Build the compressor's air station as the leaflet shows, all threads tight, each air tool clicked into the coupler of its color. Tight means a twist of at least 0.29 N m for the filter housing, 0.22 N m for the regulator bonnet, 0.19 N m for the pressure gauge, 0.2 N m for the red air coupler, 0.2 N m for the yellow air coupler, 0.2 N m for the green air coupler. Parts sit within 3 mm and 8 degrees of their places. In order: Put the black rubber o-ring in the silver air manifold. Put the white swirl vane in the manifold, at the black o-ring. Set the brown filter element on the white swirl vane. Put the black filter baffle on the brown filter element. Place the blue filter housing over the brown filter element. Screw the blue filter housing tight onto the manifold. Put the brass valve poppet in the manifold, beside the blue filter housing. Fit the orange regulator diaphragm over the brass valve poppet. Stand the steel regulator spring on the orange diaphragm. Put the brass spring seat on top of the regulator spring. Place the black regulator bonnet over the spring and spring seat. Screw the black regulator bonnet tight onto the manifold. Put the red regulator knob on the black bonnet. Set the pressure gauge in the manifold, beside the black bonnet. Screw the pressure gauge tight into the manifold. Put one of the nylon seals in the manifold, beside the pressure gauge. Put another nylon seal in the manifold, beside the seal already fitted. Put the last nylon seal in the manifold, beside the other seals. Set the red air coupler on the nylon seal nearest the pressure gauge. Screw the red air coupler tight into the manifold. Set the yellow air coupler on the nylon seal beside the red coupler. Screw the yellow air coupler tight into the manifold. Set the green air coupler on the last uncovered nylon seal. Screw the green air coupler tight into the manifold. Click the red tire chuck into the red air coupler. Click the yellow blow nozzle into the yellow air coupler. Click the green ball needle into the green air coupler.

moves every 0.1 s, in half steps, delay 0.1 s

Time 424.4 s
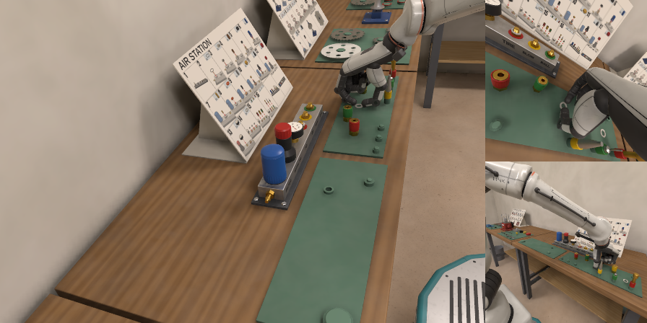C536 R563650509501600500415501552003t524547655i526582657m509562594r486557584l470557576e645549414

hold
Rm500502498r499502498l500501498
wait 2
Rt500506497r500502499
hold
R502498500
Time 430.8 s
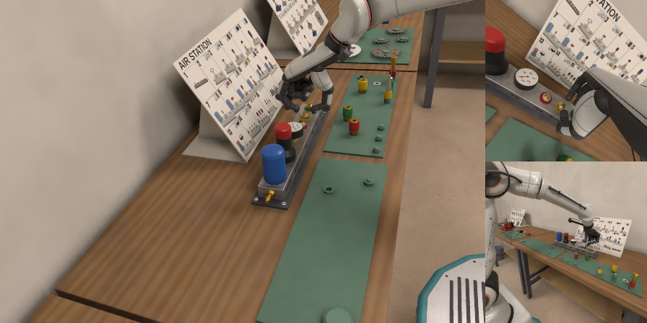C536 R522638487501600499407501537015t524541655i525592657m509562605r486557594l469556584e634552417

R502488500
hold
hold
hold
R507490504t500499500i499502500
R515482511
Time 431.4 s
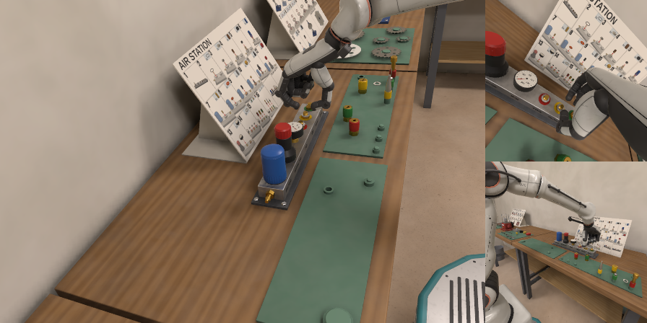C536 R523636487501600499407501537015t524541655i525592657m509562605r486557594l469556584e634551416

R528482522502500501500
R541490533504502499500t500499500
R557494548503502497500
R569492557505502497500
R578490566506504499500
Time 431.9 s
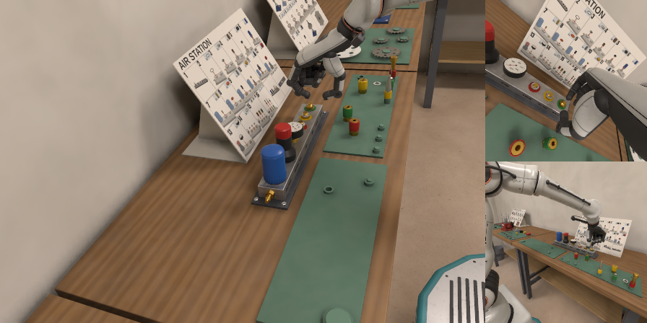C536 R533633497502600502407501538017t524540655i524594657m509562606r486557594l469556584e638551416

R577488564505504497500
R580490565507502494500
R580490565507502496500
R580490565505504497500
R577490564505504497500
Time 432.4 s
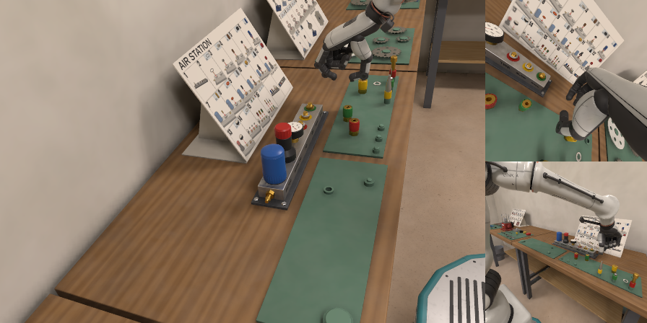C536 R555631515503600508409500540017t524539655i524594657m509562606r486557594l469556584e642550416

R578490566507504496500
R578490567507504494500
R575490564507502494500
R570492559505502497500
R559492549505504497500
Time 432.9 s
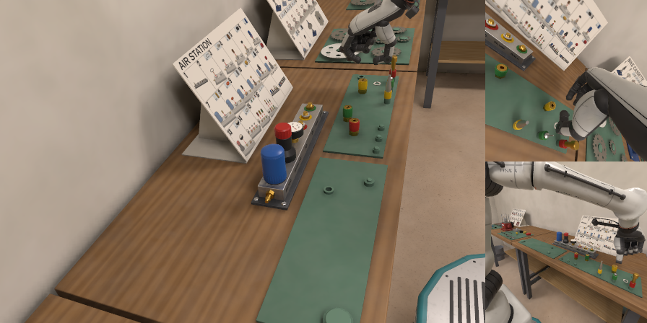C536 R575628533506599513410500543017t524539655i524594657m509562605r486557594l469556584e644551420

R546496536
R528508522503502497500
R513520511
R505514503
hold
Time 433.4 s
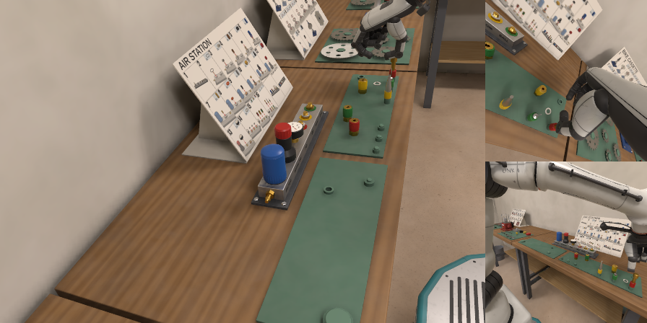C536 R584630541508599515410501545017t524539655i524594657m509562606r486557594l469556584e645552424

hold
hold
R500514498
R500532498
R499550496
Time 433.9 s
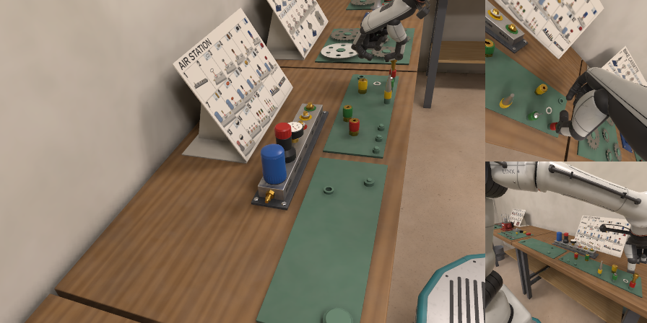C536 R584633541508599515411501545017t524539655i524594657m509562606r486557594l469556584e645552424

R499558496
R500560498
R500558498
R501542498
R501526498
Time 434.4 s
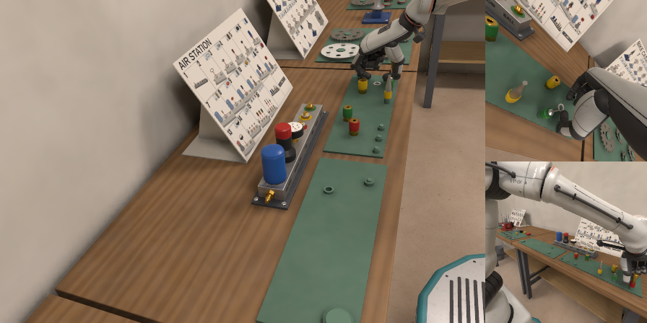C536 R584648541508599515411501545017t524539655i524594657m509562606r486557594l469556584e644552427

hold
R501502498
R501500498
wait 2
R500500500
R500500502t500503500i500497500
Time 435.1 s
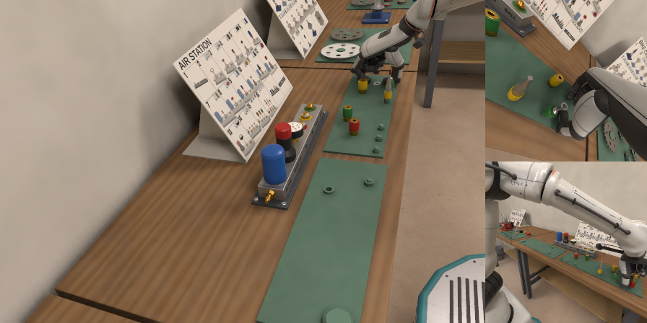C536 R584650541508599515411500545017t524539655i524594656m509562606r486557594l469556584e644553428

Rt500505500i500495500
hold
Rt500503500i500495501
Ri500495501
Rt500502500
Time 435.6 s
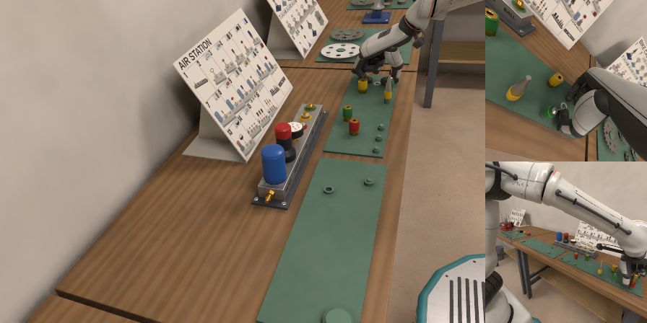C536 R584650541508599515411500545009t524545655i525588657m509562605r486557594l469556584e643553428

Rt500503500i501495500
Rt500503500i501494500
Rt500504500
Rt500504500i500495500
Rt500501499i500498499
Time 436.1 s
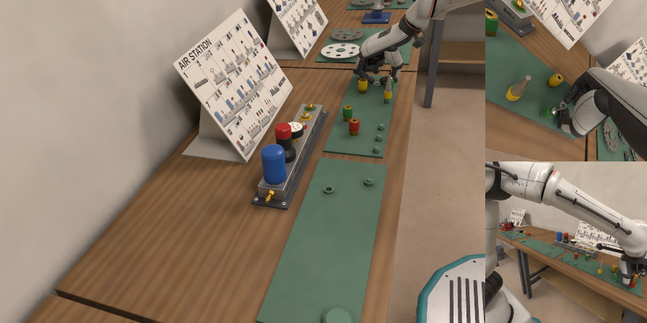C536 R584650541508599515411500545003t524548656i526582657m509562605r486557594l469556584e643553428

Rt501503498i501496498m500500497r500500497l501500498
Rt501505497i501495497m500499495r500500496l501501496
Rt501505497r500500496
Rt501506497i501494497m500500495r500500496l501501496
Ri501494498m500500495r500500496l501501497
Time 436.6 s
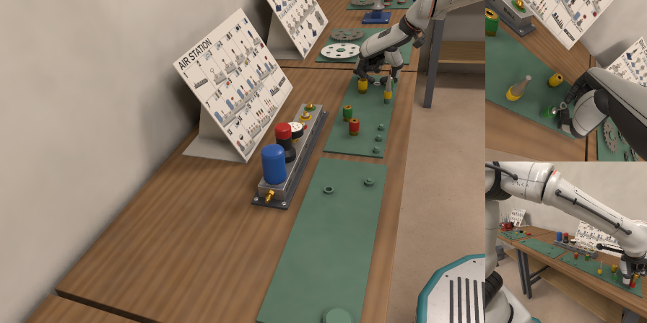C536 R584650541508599515411501545003t524547655i526582657m509561601r486557590l470557580e643553428

Rr499500496l500501497
Rm500500496r499501496l500501497
Rm500500496r500501496l500501497
hold
Rm500501496r500501497l500501497
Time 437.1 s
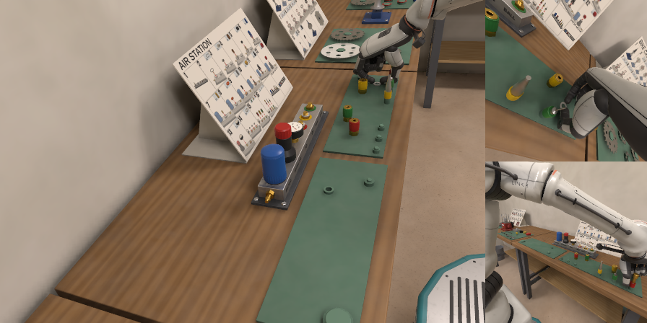C536 R584650541508599515411500545003t524547655i526582657m509561593r486558583l470559575e643553428

hold
Rm500502498r499502498
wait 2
Rm500501499r500502499
hold
R500496498
R502490500
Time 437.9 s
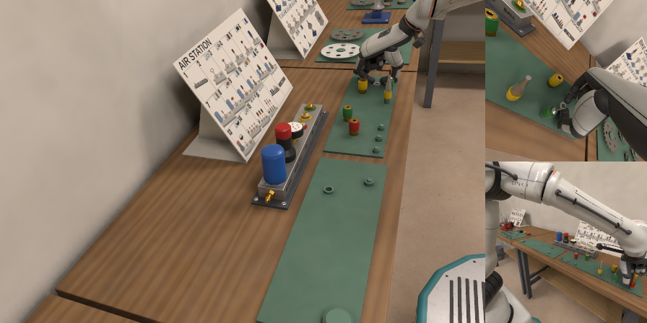C536 R584650541508599515411500545004t524547655i526582657m509564589r486561580l469559573e643553428

R502484500
R500478500
R500476498
R500478498
R502484500
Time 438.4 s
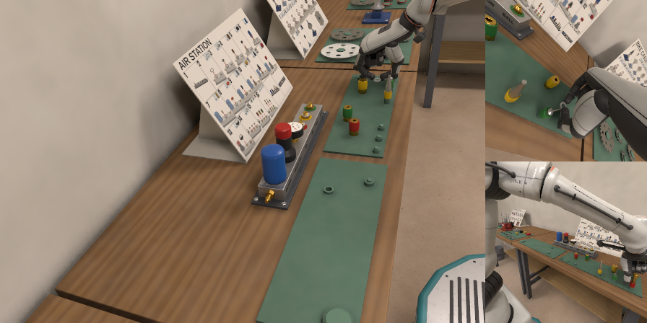C536 R584646541508599515411501545004t524547655i526582657m509564589r486561580l469559573e644552427

hold
hold
R500500498
R500496498
R500482498
R497464497
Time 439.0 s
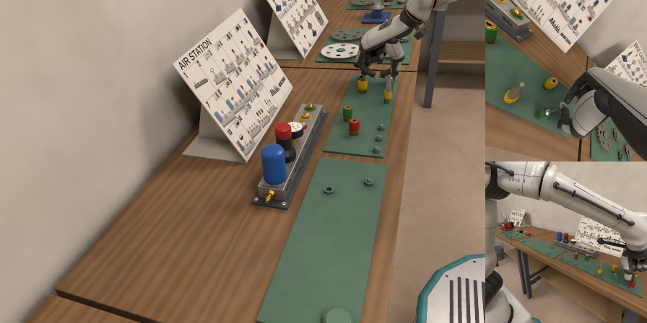C536 R584644541508599515411501545004t524547655i526582657m509564589r486561580l469559573e644552427

R487446489
R472438480500498500500
R452452464
R431474447500496498500
R417492438500496498500
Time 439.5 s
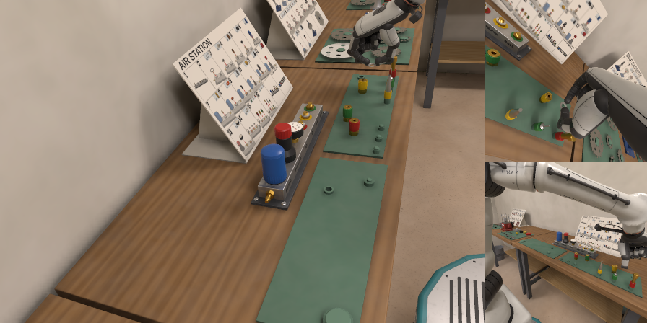C536 R576631535508598515410501544004t524547655i526582657m509564589r486561580l469559573e644551422

R412500435500496500500
R412504433500496502500
R409504431500496502500
R412502435500496500500
R412502435498494500500
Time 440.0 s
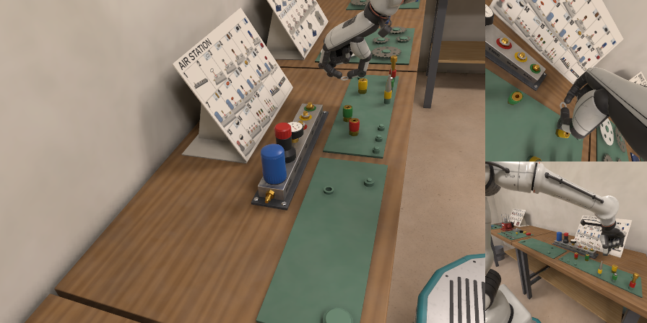C536 R552632518509598516409501541004t524547655i526582657m509564589r486561580l469559573e642550417

R410502435499494502500
R415502438t500506498i501493496
R430502447500496502500
R449504459
R469512475
